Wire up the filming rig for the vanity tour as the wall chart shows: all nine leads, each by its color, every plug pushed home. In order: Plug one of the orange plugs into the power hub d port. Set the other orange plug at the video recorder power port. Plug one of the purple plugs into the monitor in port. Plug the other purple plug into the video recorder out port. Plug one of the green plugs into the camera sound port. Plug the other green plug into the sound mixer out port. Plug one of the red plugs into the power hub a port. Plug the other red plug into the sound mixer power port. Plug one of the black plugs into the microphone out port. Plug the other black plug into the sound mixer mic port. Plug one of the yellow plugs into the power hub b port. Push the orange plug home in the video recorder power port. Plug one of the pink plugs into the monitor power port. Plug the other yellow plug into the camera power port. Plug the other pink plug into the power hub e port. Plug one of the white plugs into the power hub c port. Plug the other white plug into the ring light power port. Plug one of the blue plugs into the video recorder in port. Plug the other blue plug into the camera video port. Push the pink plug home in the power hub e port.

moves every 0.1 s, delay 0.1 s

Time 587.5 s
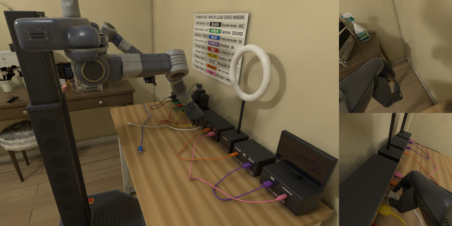C525 R542630494533593513537500407006t515532624i516560625m507545562r490543556l478542551e504542450 L473617624531595511538499407009t517470607i517435608m507457574r490460566l479461560e404523591

R502500500t503519494i503481493
Rt503522492i503478491
Rt504524491i504475489
Rt505527489i505473487
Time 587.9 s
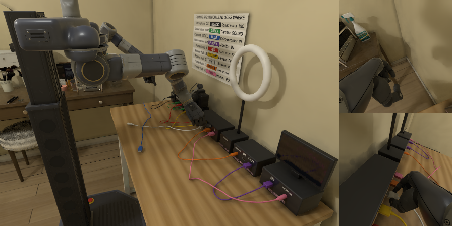C525 R542631494533593513537500407005t514532624i515560625m507545562r490543556l478542551e504542450 L473617624531595511538499407009t517470607i517435608m507457574r490460566l479461560e404523591

Rt506528488i506471486
Rt505528488
hold
hold
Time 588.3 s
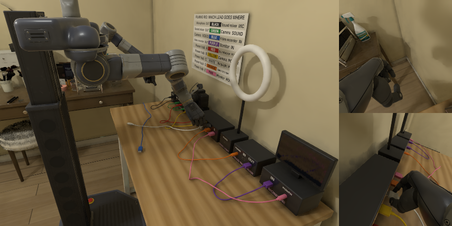C525 R542631494533593513537500407005t515533624i516560625m507545562r490543556l478542551e504542450 L473617624531595511538499407009t517470607i517435608m507457574r490460566l479461560e404523591

R502499500500501500500
R502499501500503500500
R503499501500503499500
R505499502500503499500
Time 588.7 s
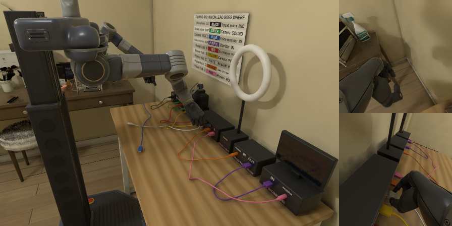C525 R542631494533594512534500406005t514533624i516560625m507545562r490543556l478542551e503543451 L473617624531595511538499407009t517470607i517435608m507457574r490460566l479461560e404523591

R505499502500503499500t507527488
R505499502501502499500
R506499502501502500500
R507499503
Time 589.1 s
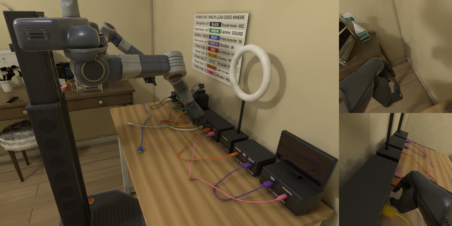C525 R543630494533594510531500405005t513533623i516560625m507545562r490543556l478542551e503544452 L473617624531595511538499407009t517470607i517435608m507457574r490460566l479461560e404523591

R507499503
R506500502
Rt508527489i506472487
hold
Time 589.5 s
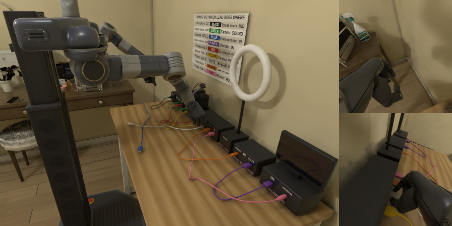C525 R544630495533594510530500405004t514533623i516560625m507545562r490543556l478542551e502545453 L473617624531595511538499407009t517470607i517435608m507457574r490460566l479461560e404523591

hold
R503500500501498499500
R501500499501497499500
R500500498500496499500
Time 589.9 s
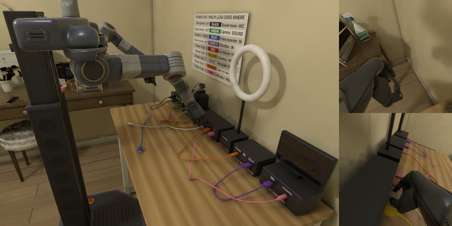C525 R543630495533594511532500405005t515533623i516560625m507545562r490543556l478542551e503544452 L473617624531595511538499407009t517470607i517435608m507457574r490460566l479461560e404523591

R498500497500496499500
R497500496501496499500
R497500496501497500500
hold
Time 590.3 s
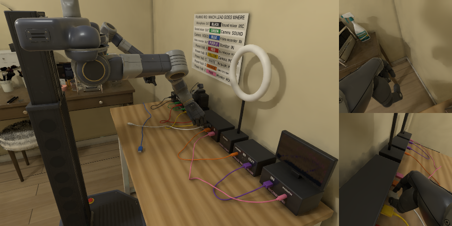C525 R543631494533593514538500407005t517532624i516559625m507545562r490543556l478542551e504542450 L473617625530595511538499407009t517470607i517435608m507457574r490460566l479461560e404523591

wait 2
R499500499t502515496i502485495
R500500499t499500500i500499500
R500500499t500499500i500501500
Rt501498500i500503500
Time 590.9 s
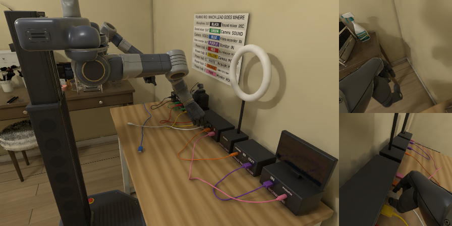C525 R543630494533593514538500407007t517530624i516560625m507545562r490543556l478542551e504542450 L473617624531595511538499407009t517470607i517435608m507457574r490460566l479461560e404523591

Rt501497500i500504500
hold
R500499499
Rt499499500i500501500m500500502r500499502l500500502
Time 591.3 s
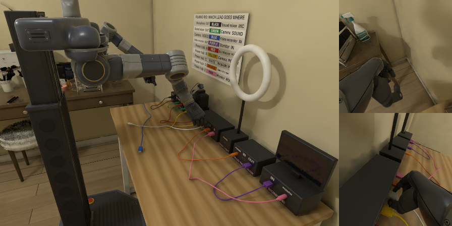C525 R543631494533593513538500407013t518527624i516564625m507545562r490543556l478542551e504542450 L473617624531595511538499407009t517470607i517435608m507457574r490460566l479461560e404523591

Ri500501500m500497504r501497503l501498505
Rm500497504r500497503
Rt499500500m500498503r500498503
R499496499m500500502r500500502
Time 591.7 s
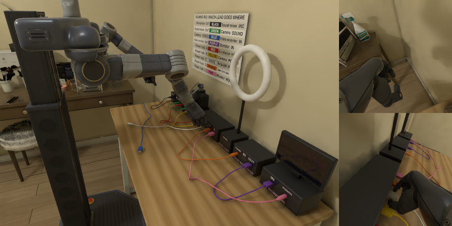C525 R543631494533593514538500407012t517527624i516565625m507542566r490540560l479540556e504542450 L473617624531595511538499407009t517470607i517435608m507457574r490460566l479461560e404523591

R498492498
R497488498m500500502r500500502l500499501
R495485498t499500500i499501500m500500502l500500502
R491485497500499501500m500500502r500500502l500499502
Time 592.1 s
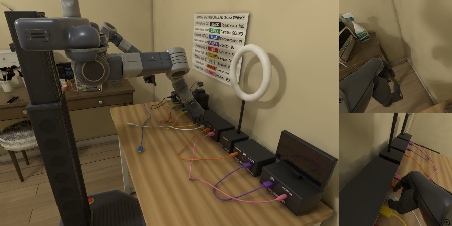C525 R542626494533593514538500407012t516527624i515566625m507542569r490540562l479540557e505539449 L473617624531595511538499407009t517470607i517435608m507457574r490460566l479461560e404523591

R486487496501498502500m500500502r500500502l500500502
R480489497502497502500m500500502r500500502
R475491497502497503500m500500502r500500502l500500501
R474494497m500500502r500500502
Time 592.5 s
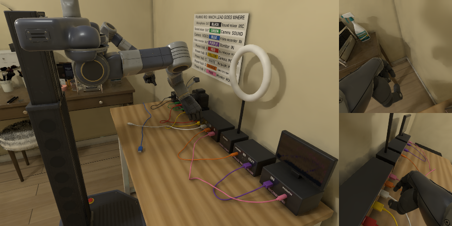C525 R534621493529594517541503409013t515527624i515567625m507542571r490540564l478539559e506533445 L473617624531595511538499407009t517470607i517435608m507457574r490460566l479461560e404523591

R476497498501498502500
R482499499m500501502
R489499499
R494499499
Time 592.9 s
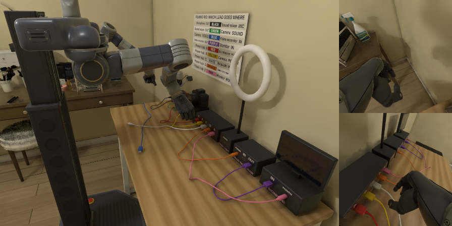C525 R526620493527594518543505410013t515527624i515567625m507542573r490540566l478539559e506532445 L473617625531595511538499407009t517470607i517435608m507457574r490460566l479461560e404523591

Rm499501501
Rm499501501
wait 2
Rt500496501i500506501
Rt499485502i499518502
Rt500471501i500527501
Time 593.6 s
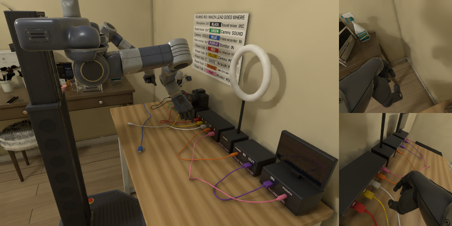C525 R525620493527595518543505410017t515524625i515570626m506543574r490540566l478539559e506532445 L473617624531595511538499407009t517470607i517435608m507457574r490460566l479461560e404523591

Rt500468498i500531497
Rt501476496i501521496
Rt500487497
hold
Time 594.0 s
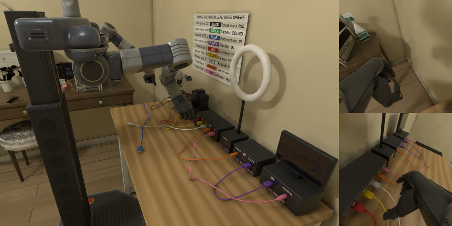C525 R525620493527595518543505410067t515491624i515603624m506544574r490540566l478539559e506532445 L473617624531595511538499407009t517470607i517435608m507457574r490460566l479461560e404523591

hold
hold
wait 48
R495500502501497501500t500510502i500489502
R490500505501495501500t500516501i500482497
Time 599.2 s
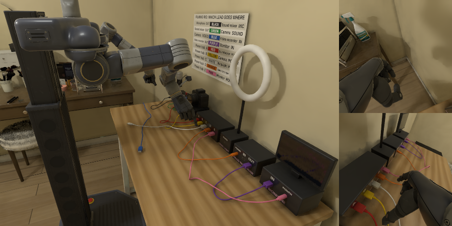C525 R525620493527595518543505410071t515488623i515605624m506544574r490540566l478539559e506532445 L473617624531595511538499407009t517470607i517435608m507457574r490460566l479461560e404523591

R489500506500494501500t500515499i500484495
R489500507500493501500t500510495i500486486
R488499507500493501500t500510489i501488486
R487499506500493501500t501511484i501489489
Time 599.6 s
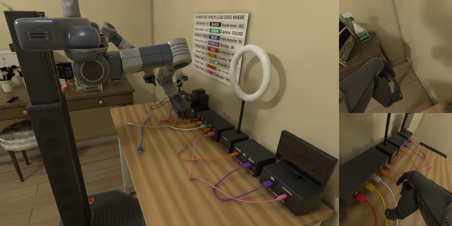C525 R520621497523595521552506415041t515506621i515582615m506544574r490540566l478539559e506531446 L473617625531595511538499407009t517470607i517435608m507457574r490460566l479461560e404523591

R486499507501493502500t501510487i501490496
R485499508501492502500t501511492i501494499
R484499509500491501500t501510497i501495500
R483500510500490502500t501507500i500499500
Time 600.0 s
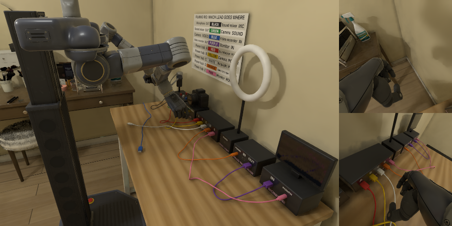C525 R514620501518595524561508422022t516520607i517570608m506544574r490540566l478539559e505530448 L473617624531595511538499407009t517470607i517435608m507457574r490460566l479461560e404523591

R483501510500490502500t500501499i501496498m500500499r500500499
R484501510501490502500t500497500i500497500m500500501r500500501
R483500510501488502500t500502500m500500501
R481500510500487502500r500500501
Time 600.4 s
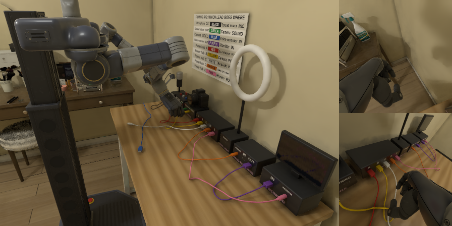C525 R507621506511596527573510432017t517523606i517567607m506543574r490540566l478539559e504530450 L473617625531595511538499407009t517470607i517435608m507457574r490460566l479461560e404523591

R480500510500487503500
R481500510501487503500t500502499i501496499m500500499r500500499
R481500509501486503500t501508497i502491496m500500497r500500497l501500498
R480500508500485503500t500501500i500498500m501500500r500501500l501500500
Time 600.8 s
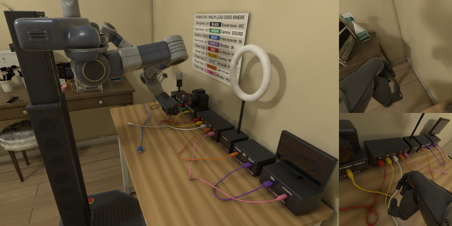C525 R498621511502596529585514449012t517527606i518565607m506543574r490540566l478539559e503529452 L473617625531595511538499407009t517470607i517435608m507457574r490460566l479461560e404523591

R479500507501484503500i499503501m500500501r500500501l500500501
R479501506501483503500
R481501505500483502500
R481500505500483501500
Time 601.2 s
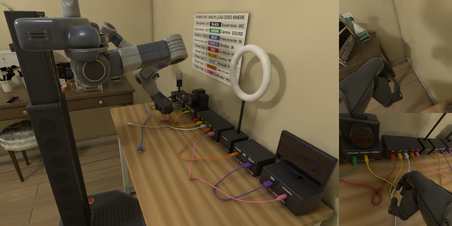C525 R489622514490596528594518471011t517528606i517565607m506543574r490540566l479539559e502529452 L473617624531595511538499407009t517470607i517435608m507457574r490460566l479461560e404523591

R480500505500482500500
R480501505500482500500
R481502504501482500500
R482502504501482501500
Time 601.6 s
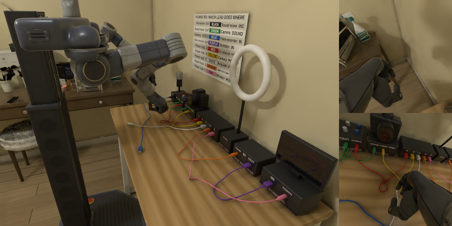C525 R481622517483596524598518498012t517528606i517566607m506543574r490540566l478539560e502528454 L473617625531595511538499407009t517470607i517435608m507457574r490460566l479461560e404523591

R482502503500481501500
R483503503500481500500
R482503503500482500500
R482503502500483501500
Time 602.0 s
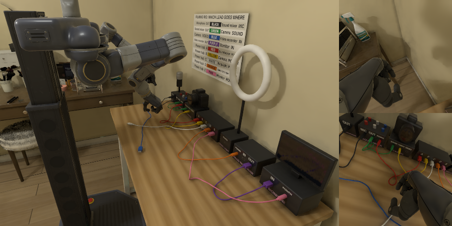C525 R473624518476595518595519526012t517528606i517566607m506543574r490540566l478539560e501527454 L473617624531595511538499407009t517470607i517435608m507457574r490460566l479461560e404523591

R484504501500483501500
R485504500500483500500
R484503500500484500500
R484503500500485500500
